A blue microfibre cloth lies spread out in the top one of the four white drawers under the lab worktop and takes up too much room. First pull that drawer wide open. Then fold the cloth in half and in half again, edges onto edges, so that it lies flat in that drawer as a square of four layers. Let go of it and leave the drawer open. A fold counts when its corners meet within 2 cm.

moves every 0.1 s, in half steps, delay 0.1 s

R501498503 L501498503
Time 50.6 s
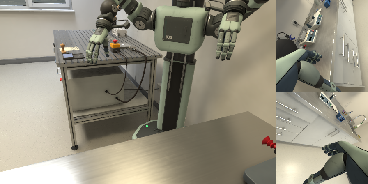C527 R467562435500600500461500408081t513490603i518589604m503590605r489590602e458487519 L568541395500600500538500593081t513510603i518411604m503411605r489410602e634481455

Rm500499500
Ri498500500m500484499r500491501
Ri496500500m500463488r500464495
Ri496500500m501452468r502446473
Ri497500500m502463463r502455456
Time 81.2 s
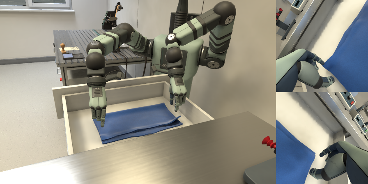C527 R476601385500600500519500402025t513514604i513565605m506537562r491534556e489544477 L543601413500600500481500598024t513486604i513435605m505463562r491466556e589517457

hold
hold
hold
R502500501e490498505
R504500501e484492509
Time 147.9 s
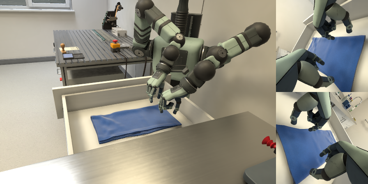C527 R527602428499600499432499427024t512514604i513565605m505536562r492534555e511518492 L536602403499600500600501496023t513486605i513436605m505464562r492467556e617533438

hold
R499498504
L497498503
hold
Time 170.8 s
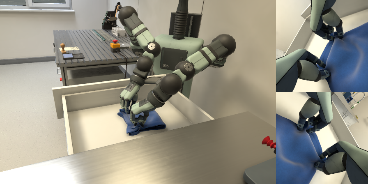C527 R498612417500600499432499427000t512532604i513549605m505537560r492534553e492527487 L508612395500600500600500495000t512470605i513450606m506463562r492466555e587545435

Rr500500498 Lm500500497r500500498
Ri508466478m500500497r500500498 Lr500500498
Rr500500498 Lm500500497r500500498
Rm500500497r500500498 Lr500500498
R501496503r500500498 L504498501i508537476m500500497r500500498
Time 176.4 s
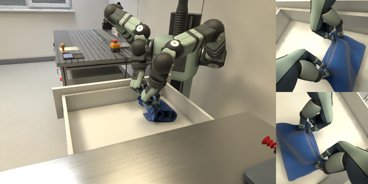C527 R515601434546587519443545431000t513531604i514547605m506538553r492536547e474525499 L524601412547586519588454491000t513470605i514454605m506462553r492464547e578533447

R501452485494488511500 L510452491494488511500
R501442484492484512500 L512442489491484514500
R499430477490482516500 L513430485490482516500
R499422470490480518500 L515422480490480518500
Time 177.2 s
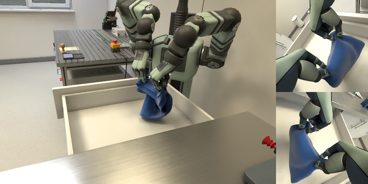C527 R513577423524596516456526414000t514532604i513547605m506538553r492536547e489516501 L528578404523596516595474518000t511469605i514453606m506462553r492464547e593522449

R496460410484474516500i508466477 L512460428485474514500i508537475
R497468408485474514500 L511468424485474514500
R497472415485476512500 L511472430485476512500
R496476425486480510500 L510476438488478511500
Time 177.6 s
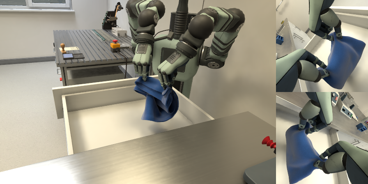C527 R512569404510599510471512405000t514532604i513548605m506538553r492536547e501519492 L530569388510599509592488537000t510469604i514453606m506462553r492464547e595523448

R496478437489482509500 L508478450489482509500
R496482450491486508500 L505482460490486509500
R498486463492490506500 L504488470494488506500
R498490474494492504500 L503490478494492504500
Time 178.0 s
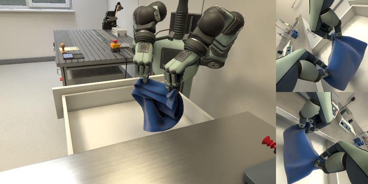C527 R511564390502600503483504401000t515533604i513548605m506538553r492536547e510527483 L531565376502600502587497550000t510468604i514453606m506462553r492464547e594526446

R498494489 L501494490
R498496499
R499498504
hold
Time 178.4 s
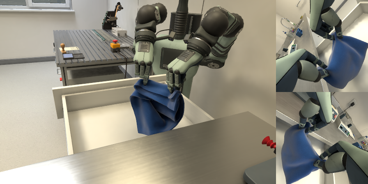C527 R511563386500600501487501401000t515533604i513548605m506538553r492536547e512531480 L531563373500600500585500553000t510468604i514453606m506462553r492464547e593527445

hold
hold
R498500506
R496500507 L498500506
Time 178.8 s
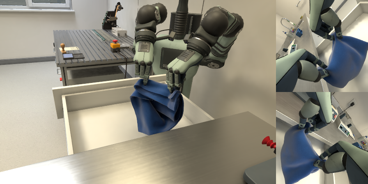C527 R511563385500600501487501401000t515533604i513548605m506538553r492536547e512531480 L531563373500600500585500553000t510468604i514453606m506462553r492464547e593527445

hold
L501498504
hold
hold
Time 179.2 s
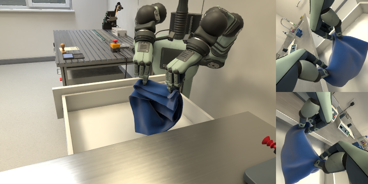C527 R511563386500600501487501401000t515533604i513548605m506538553r492536547e511530481 L531563373500600500585500553000t510468604i514453606m506462553r492464547e593527445

hold
hold
hold
hold
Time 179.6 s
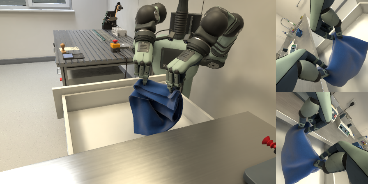C527 R511563386500600501487501401000t515533604i513548605m506538553r492536547e511530481 L531563373500600500585500553000t510468604i514453606m506462553r492464547e593526445

hold
hold
hold
hold
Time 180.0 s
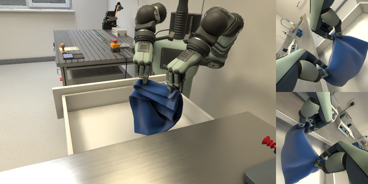C527 R511563386500600501487501401000t515533604i513548605m506538553r492536547e511530481 L531563373500600500585500553000t510468604i514453606m506462553r492464547e593526445

hold
hold
hold
hold
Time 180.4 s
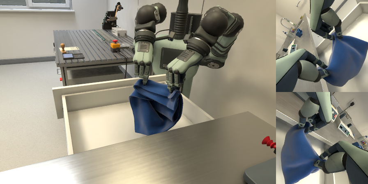C527 R511563386500600501487501401000t515533604i513548605m506538553r492536547e511530481 L531563373500600500585500553000t510468604i514453606m506462553r492464547e593526445

hold
hold
hold
hold
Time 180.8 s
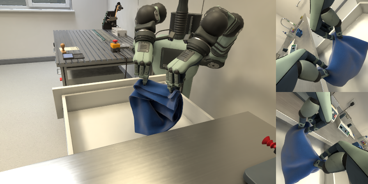C527 R511563386500600501487501401000t515533604i513548605m506538553r492536547e511530481 L531563373500600500585500553000t510468604i514453606m506462553r492464547e593526445

hold
hold
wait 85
R500500506 L501500504
R506512515503502499500 L504512514503500497500
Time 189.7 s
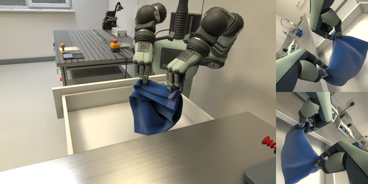C527 R511563386500600501487501401000t515533604i513548605m506538553r492536547e511530481 L531563373500600500585500553000t510468604i514454606m506462553r492464547e594526445

R510526527506502496500 L511526525508502494500
R517538537509504492500 L516538533511504493500
R519546542511504491500 L519544538513504492500
R520550547514506490500 L518548542514504490500e515504494
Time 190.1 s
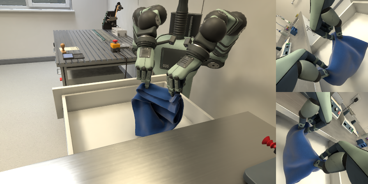C527 R514570391504600506485506401000t515533604i513548605m506538553r492536547e508527483 L534570378504600506586494551000t510468604i514454606m506462553r492464547e596525446

R519548549514506490500 L515548543514506490500
R515544549514508490500 L511544544514508490500
R511540550514510490500 L507538542515510488500
R504536550512510489500e462502506 L501534542515512488500
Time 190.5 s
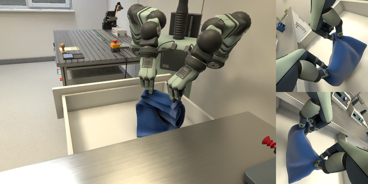C527 R518580401511598515480517403000t515533604i513548605m506538553r492536547e502524487 L537580386511598516587483546000t510468604i514454605m506462553r492464547e600525445

R500532551513512487500e460502506 L494532542512514489500t508462477
R496530549512514489500e462504506 L489530539512514489500
R494526544511514491500e466504507 L484526535510514489500
R491524539511514491500 L482524530510516491500
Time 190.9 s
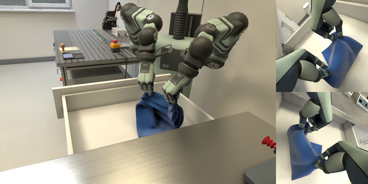C527 R518586411520595522473527407000t514533604i513548605m506538553r492536547e494524489 L536586395521595523589472536000t510469605i514454605m506462553r492464547e598526445

R486522535510516491500 L478522526509516492500
R486522535508516490500 L477522524507516492500
R486522535507516492500 L477520526507516492500
R488520536506518494500 L477520526506518494500
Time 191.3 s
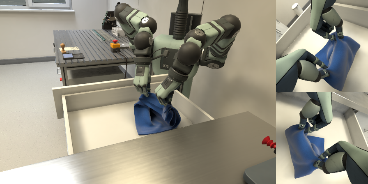C527 R516591418530592525465534413000t514532604i513547605m506538553r492536547e487524492 L532591400529592525590465524000t510469605i514455605m506462553r492464547e591528445

R492520537506518494500 L480522527506518494500
R494518538506518496500 L484520528504518495500
R498518537503518497500 L488518530501518498500
R502516539502518501500 L490516530500518500500
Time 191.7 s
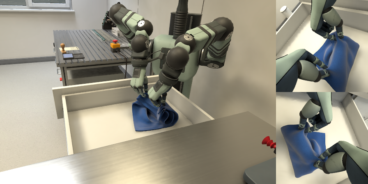C527 R514595425536590524456539419000t513532604i513547605m506538553r492536547e480525495 L528596405536590525591460511000t511469605i514455605m506462553r492464547e585531445

R504516539500516500500 L492516531500518500500
R502516539500516500500 L490516530500518500500
R502516537500518500500 L490516530500518500500
R502514532500516500500 L492514525500516500500
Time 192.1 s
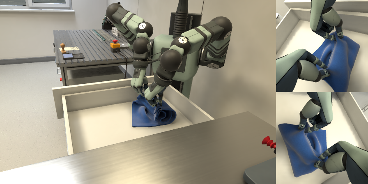C527 R514599432539590519446539426000t513532604i513547605m506538553r492536547e476525498 L525599411539590520592460499000t511469605i514455605m506462553r492464547e584530446

R504510527500512500500 L496510520500512500500
R501506515 L498504512
L500500506500502500500
R501500503
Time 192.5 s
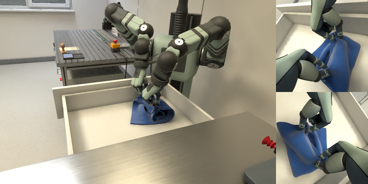C527 R515601436540590516441539429000t512533604i514547605m506538553r492536547e474525499 L524601414541590517591460493000t512469605i514455605m506462553r492464547e583530446

L502500501
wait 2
R502498501 L504498501
R504498499 L504498499
hold
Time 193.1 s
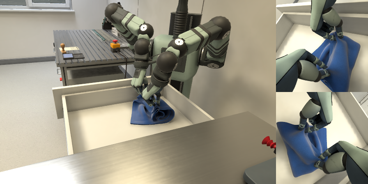C527 R515601436540590516441539429000t512533604i514547605m506538553r492536547e475525499 L524601414541590517591460493000t512469605i514455605m506462553r492464547e583530446

hold
hold
R489498501499500504500 L490500499498500506500
R478498497497500509500 L478500497497500509500
R470498494496500511500 L472498495494502513500
